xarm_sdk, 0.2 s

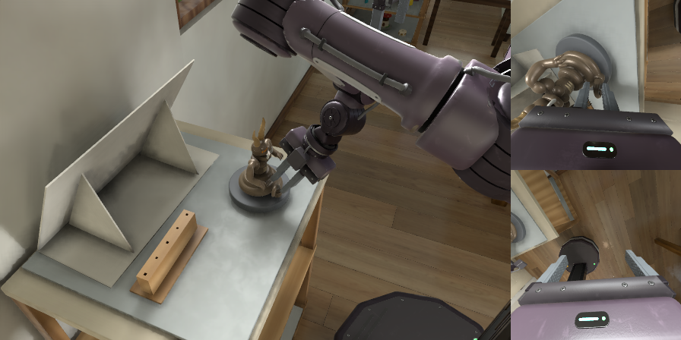R 446 -252 286, 0 0 -100, 0 -100 0, 110. L 434 141 75, 40 33 -85, -92 12 -38, 23. Base. Camera 49 647 731, 48 -53 -70, -75 -67 -1
right.set_servo_cartesian([445.5, -252.4, 286.2, -179.9, 0.1, 0.0])
right.set_gripper_position(850)
left.set_servo_cartesian([433.8, 141.3, 75.5, -155.8, 20.5, -88.7])
left.set_gripper_position(178)
base.move(0.0, 0.0, 0.0)

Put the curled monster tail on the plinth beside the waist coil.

right.set_servo_cartesian([445.4, -252.3, 286.2, -180.0, 0.0, 0.0])
left.set_servo_cartesian([433.9, 141.3, 75.5, -155.7, 20.4, -88.7])
left.set_gripper_position(155)
